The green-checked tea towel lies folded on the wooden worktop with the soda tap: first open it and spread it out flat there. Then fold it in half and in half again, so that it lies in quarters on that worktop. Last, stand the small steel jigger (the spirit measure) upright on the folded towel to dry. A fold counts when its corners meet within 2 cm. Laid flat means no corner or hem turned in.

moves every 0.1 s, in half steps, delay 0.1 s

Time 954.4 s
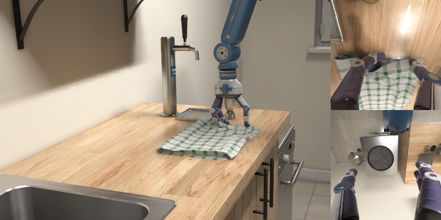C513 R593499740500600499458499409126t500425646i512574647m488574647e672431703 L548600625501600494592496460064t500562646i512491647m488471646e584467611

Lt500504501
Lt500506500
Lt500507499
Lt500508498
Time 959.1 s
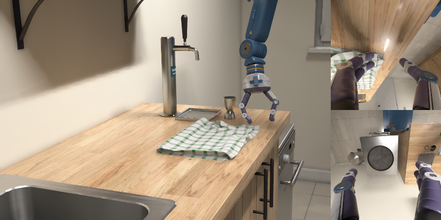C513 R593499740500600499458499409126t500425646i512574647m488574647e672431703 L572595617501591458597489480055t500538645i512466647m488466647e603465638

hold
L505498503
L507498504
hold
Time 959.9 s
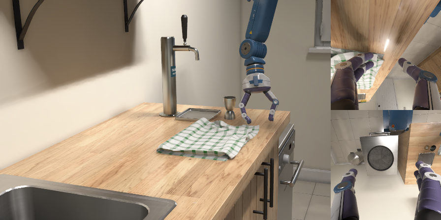C513 R593499740500600499458499409126t500425646i512574647m488574647e672431703 L572595618502591458597489480055t500536645i512465647m488465647e604465638

L510494507521530487500
L510494507523534484500
L508494506523536484500
L507494507526538483500
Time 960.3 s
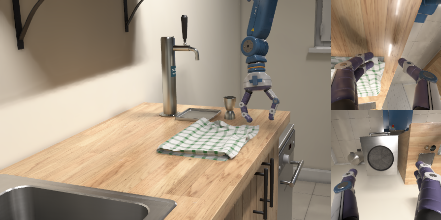C513 R593499740500600499458499409126t500425646i512574647m488574647e672431703 L573594619502595469590485460055t500536645i512465647m488465647e602461633

L507496507524540485500
L506498506524540490500
L505502503524540492500
L503504502525542495500
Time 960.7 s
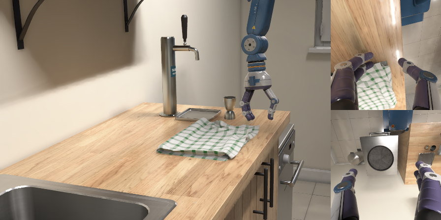C513 R593499740500600499458499409126t500425646i512574647m488574647e672431703 L573594621505599485574486434055t500536645i512465647m488465647e597457623

L502506501524542497500
L500508500523540498500
L499510497523536498500
L499510497520532499500
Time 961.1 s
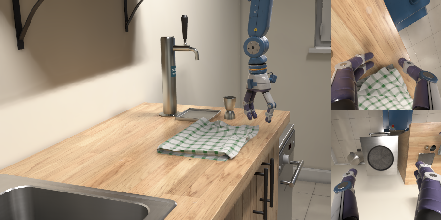C513 R593499740500600499458499409126t500425646i512574647m488574647e672431703 L573595622506600501550497414055t500536645i512465647m488465647e591457610

L499510494512522501500
L501512496507514500500
L502512497
L502508497
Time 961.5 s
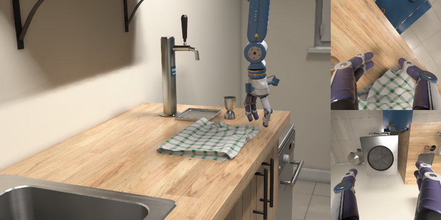C513 R593499740500600499458499409126t500425646i512574647m488574647e672431703 L573598623508599510534507406055t500536645i512465647m488465647e586460601

L501504496
hold
hold
hold
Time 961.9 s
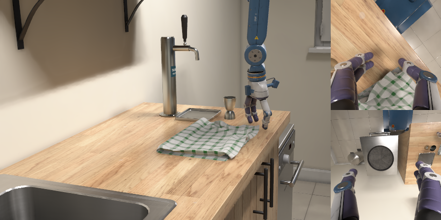C513 R593499740500600499458499409126t500425646i512574647m488574647e672431703 L573599623508599510534507406055t500536645i512465647m488465647e585462601

L503498495
L502498494
L497498491
L491498484
L488498482
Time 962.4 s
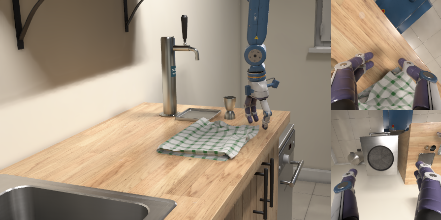C513 R593499740500600499458499409126t500425646i512574647m488574647e672431703 L573599623508599511534507406055t500536645i512465647m488465647e585462601

L485498480497500501500
L486496481
L490496483
L490494486
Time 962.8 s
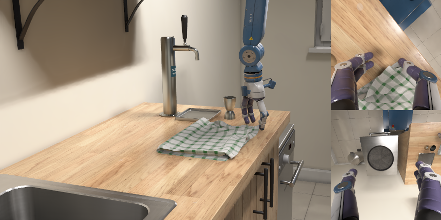C513 R593499740500600499458499409126t500425646i512574647m488574647e672431703 L569599621508599510534507406055t500536645i512465647m488465647e584462597

L495492487
L496490488
L496488488
L498486489
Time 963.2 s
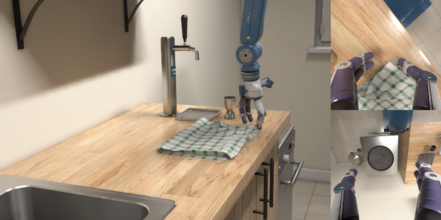C513 R593499740500600499458499409126t500425646i512574647m488574647e672431703 L567598620508599510534507406055t500536645i512465647m488465647e584462595

L501488488
hold
hold
hold
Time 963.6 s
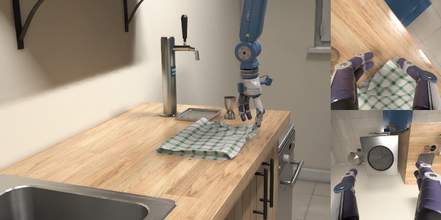C513 R593499740500600499458499409126t500425646i512574647m488574647e672431703 L567597620508599510534507406055t500536645i512465647m488465647e584461594

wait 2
L502496487
L501496484
L500498486500500500500
hold
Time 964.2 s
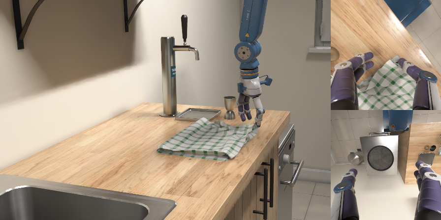C513 R593499740500600499458499409126t500425646i512574647m488574647e672431703 L566596620508599510534507406055t500536645i512465647m488465647e584461593

hold
L507500490
L509502494
L513504495
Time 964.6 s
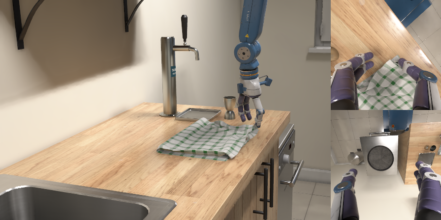C513 R593499740500600499458499409126t500425646i512574647m488574647e672431703 L567597620509599510534507406055t500536645i512465647m488465647e584461593

L515504496
L515504496
L517504497
L519502501
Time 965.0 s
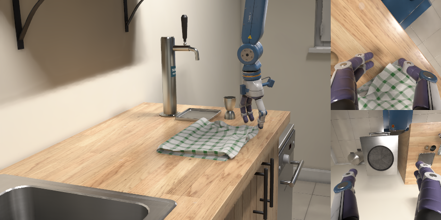C513 R593499740500600499458499409126t500425646i512574647m488574647e672431703 L569598621508599510534507406055t500536645i512465647m488465647e584462596

L522500503
L520496506
L516492506
hold
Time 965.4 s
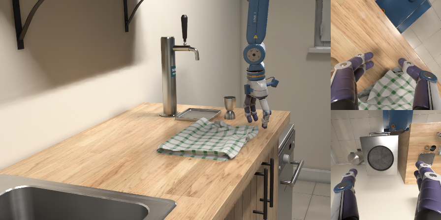C513 R593499740500600499458499409126t500425646i512574647m488574647e672431703 L573598623508599510534506406055t500536645i512465647m488465647e585461602

hold
hold
L502490494
L500482493
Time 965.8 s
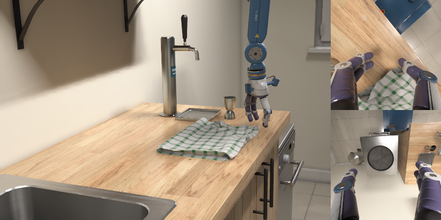C513 R593499740500600499458499409126t500425646i512574647m488574647e672431703 L573598624508599510534507406055t500536645i512465647m488465647e586460603

L494476491
L490478486
L482482480
L477488477
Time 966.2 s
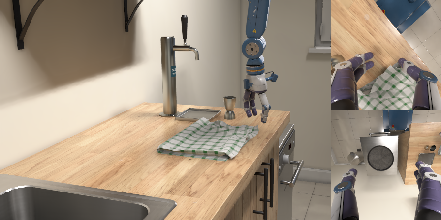C513 R593499740500600499458499409126t500425646i512574647m488574647e672431703 L571594623508599510534507406055t500536645i512465647m488465647e587457599

L475492476
L476496479
L480502479
L481504482
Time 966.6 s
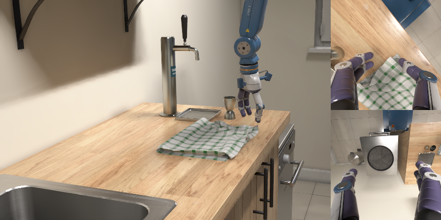C513 R593499740500600499458499409126t500425646i512574647m488574647e672431703 L566593620509599511534507406055t500536645i512465647m488465647e586458592

L485504483
L488502485
hold
hold
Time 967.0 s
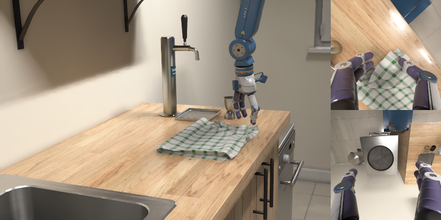C513 R593499740500600499458499409126t500425646i512574647m488574647e672431703 L562594619509599510534507406055t500536645i512465647m488465647e584460589

hold
L504498491
L504500491
L506508492
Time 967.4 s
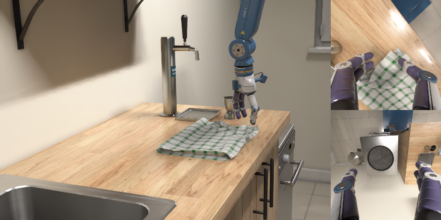C513 R593499740500600499458499409126t500425646i512574647m488574647e672431703 L562594619508599510534507406055t500536645i512465647m488465647e584460589

L507514493
L509514494
L510512492
L513508492
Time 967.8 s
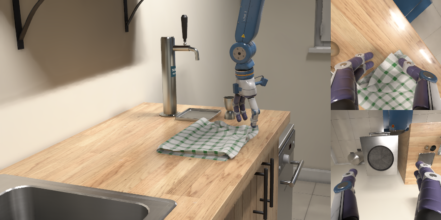C513 R593499740500600499458499409126t500425646i512574647m488574647e672431703 L563597620509599510534507406055t500536645i512465647m488465647e583462592

L514506493
L516502494
L514500493
L513500495
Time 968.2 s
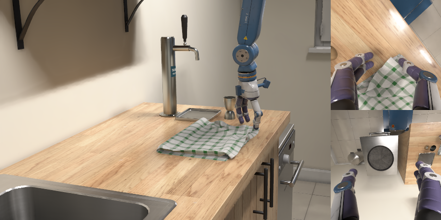C513 R593499740500600499458499409126t500425646i512574647m488574647e672431703 L565599620508599510534507406055t500536645i512465647m488465647e583463594

L513500495
L513500495
L512500493
L510500492
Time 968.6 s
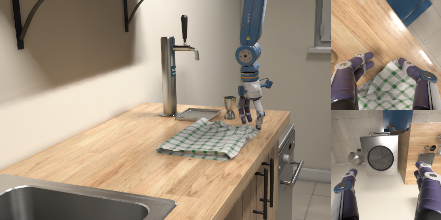C513 R593499740500600499458499409126t500425646i512574647m488574647e672431703 L567599621508599510534507406055t500536645i512465647m488465647e583463596

L507502493
hold
hold
L502498489
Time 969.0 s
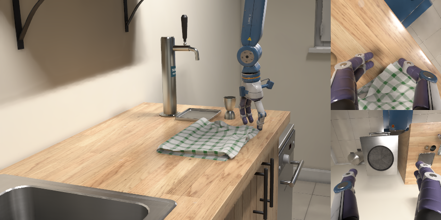C513 R593499740500600499458499409126t500425646i512574647m488574647e672431703 L568600622508599510534507406055t500536645i512465647m488465647e583463598

hold
Lt500500501
hold
L504498491t500501501
L506498492
L507498493t500501500
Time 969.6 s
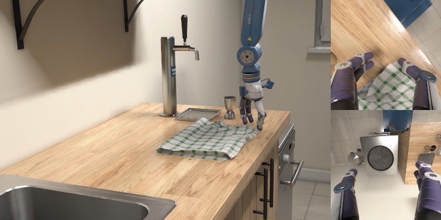C513 R593499740500600499458499409126t500425646i512574647m488574647e672431703 L568600621508599510534507406055t500536646i512465647m488465647e583463597

L507498493
L506500492
L503502492
L499502490
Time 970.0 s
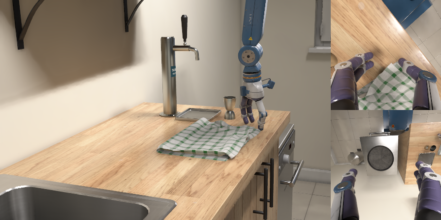C513 R593499740500600499458499409126t500425646i512574647m488574647e672431703 L569600622508599510534507406055t500537646i512465647m488465647e584463598

L498500489
L495500489
L492500487
L492500487
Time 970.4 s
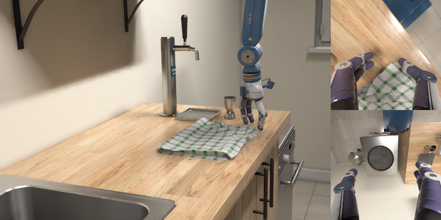C513 R594499740500600499458499409126t500425646i512574647m488574647e672431703 L569600622509599510534506406055t500537646i512465647m488465647e583463598

L492498487
hold
hold
hold
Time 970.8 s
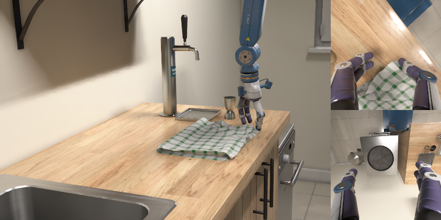C513 R593499740500600499458499409126t500425646i512574647m488574647e672431703 L567600621509599510534507406055t500537646i512465647m488465647e583463597

L501500491
hold
L501498491
L502496489
L504492491t500499500
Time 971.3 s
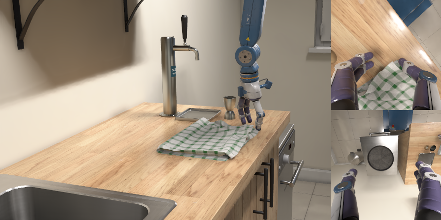C513 R593499740500600499458499409126t500425646i512574647m488574647e672431703 L567600621509599510534507406056t500537646i512465647m488465647e583463597

L505486489
L505482489
L505478486
L500476486
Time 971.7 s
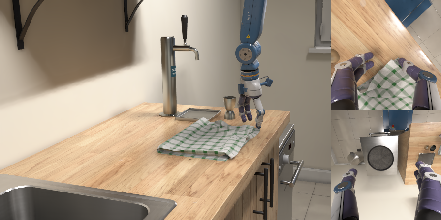C513 R593499740500600499458499409126t500425646i512574647m488574647e672431703 L567597621508599510534507406055t500537646i512465647m488465647e584461595

L489478481
L481480478
L480488477
L482494480
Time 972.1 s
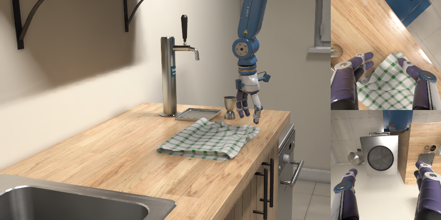C513 R593499740500600499458499409126t500425646i512574647m488574647e672431703 L564593619509599511534507406055t500536646i512465647m488465647e585459590

L490498486
hold
hold
hold
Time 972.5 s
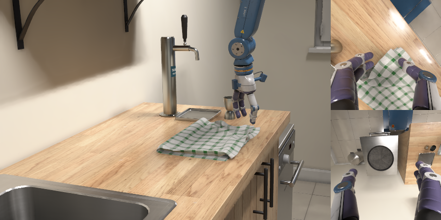C513 R593499740500600499458499409126t500425646i512574647m488574647e672431703 L562593618509599510534507406055t500536646i512465647m488465647e585460588

L499498497496488502500
L496500507496478502500
L493502514495470504500
L494504520495464504500
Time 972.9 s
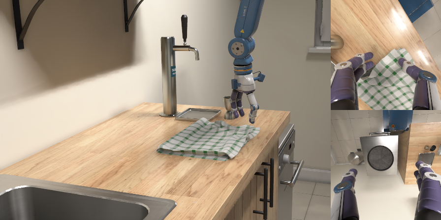C513 R593499740500600499458499409126t500425646i512574647m488574647e672431703 L561593620507599510543506410055t500536646i512465647m488465647e585459592

L497506519497464505500
L500510514498468506500
L503512507498476506500
L504510501499482504500
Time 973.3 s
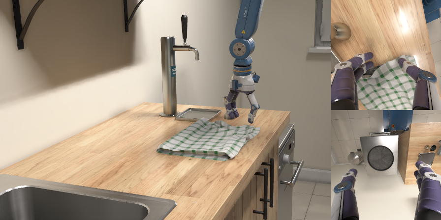C513 R593499740500600499458499409126t500425646i512574647m488574647e672431703 L559595625501600508563505423055t500536646i512465647m488465647e586460602

L505504496501490503500
L503500495
hold
hold
L500504493
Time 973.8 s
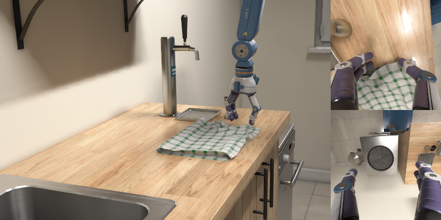C513 R593499740500600499458499409126t500425646i512574647m488574647e672431703 L560597626499600508568506427055t500536646i512465647m488465647e586461605

L501510491
L501512491
L501510491
L502508494
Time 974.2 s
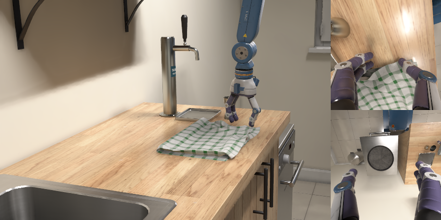C513 R593499740500600499458499409126t500425646i512574647m488574647e672431703 L560598626499600508568506427055t500536646i512465647m488465647e585462605

L502506494
hold
L506502492
L507502490
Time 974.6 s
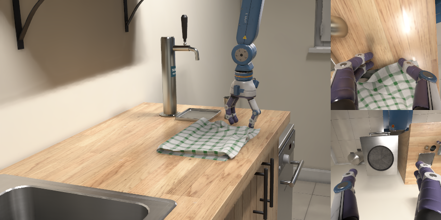C513 R594499740500600499458499409126t500425646i512574647m488574647e672431703 L559600626499600508568506427055t500536645i512465647m488465647e585463605

L512502486t500501500
L514502483
L517500482500500500500t500503500
L515500481t500504501
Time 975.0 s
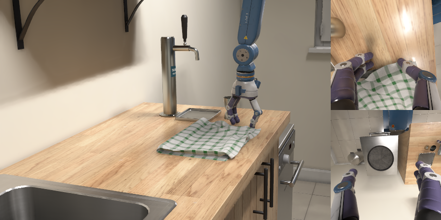C513 R593499740500600499458499409126t500425646i512574647m488574647e672431703 L561600625499600508568506427052t500534645i512465647m488465647e585463604

L515500481500500500500t500504501
L514500483t500504501
L511500483
hold
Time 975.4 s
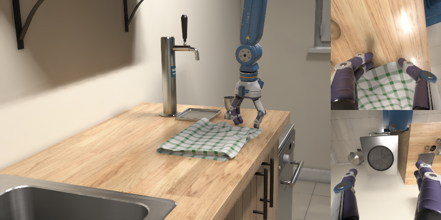C513 R593499740500600499458499409126t500425646i512574647m488574647e672431703 L564600623500600508568506427054t500536645i512465647m488465647e585463603

Lt500503501
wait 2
L505498486t500503500
L505494486
L505488489497498501500
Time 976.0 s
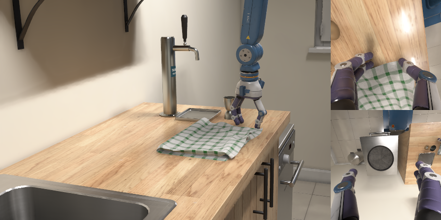C513 R593499740500600499458499409126t500425646i512574647m488574647e672431703 L564600623500600508568506427056t500537646i512465647m488465647e585462603

L506482487492494497500t500499500
L509480487488490497500t500498500
L511478488486484495500
L511480483483480496500
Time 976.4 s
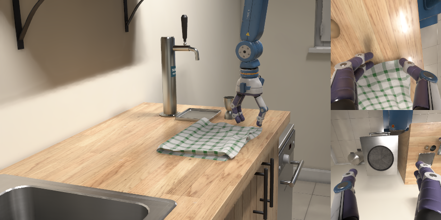C513 R593499740500600499458499409126t500425646i512574647m488574647e672431703 L565597622502600504571501429057t500538646i512465647m488465647e587460605

L511484476483476496500t500499500
L512488472485474497500
L510490471485474497500
L511492473487476498500
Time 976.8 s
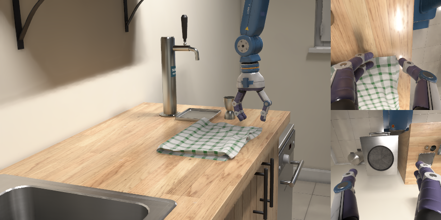C513 R593499740500600499458499409126t500425646i512574647m488574647e672431703 L567594619505600493581492442056t500537646i512465647m488465647e590457608

L509492480488482499500
L507494486493488500500
hold
L502500494498500499500
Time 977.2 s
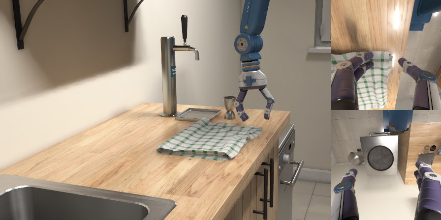C513 R593499740500600499458499409126t500425646i512574647m488574647e672431703 L568592616508599487588487455055t500537646i512465647m488465647e591456608

hold
hold
L507502497493498503500
L510504499487494505500
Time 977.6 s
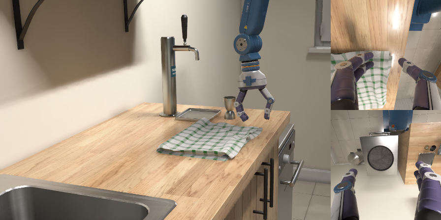C513 R593499740500600499458499409126t500425646i512574647m488574647e672431703 L568592615508599486588486455055t500537646i512465647m488465647e590457608

L514504505481492507500
L514506507477490509500
L514508507477490509500
L516508506477490509500
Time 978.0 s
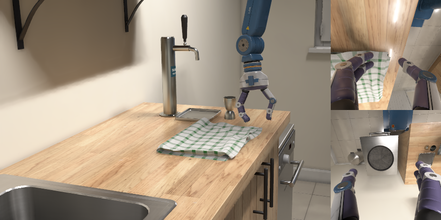C513 R593499740500600499458499409126t500425646i512574647m488574647e672431703 L570593616505596474591485462055t500537646i512465647m488465647e595459622

L516506506481492507500
L514504505485494504500
L511502502
L506500502497500501500
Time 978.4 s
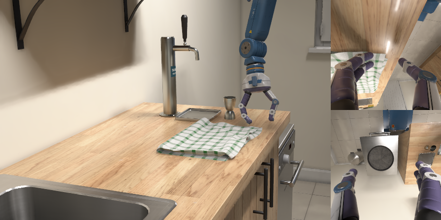C513 R593499740500600499458499409126t500425646i512574647m488574647e672431703 L572595617502592460594484470055t500537646i512465647m488465647e602464636

hold
hold
hold
hold
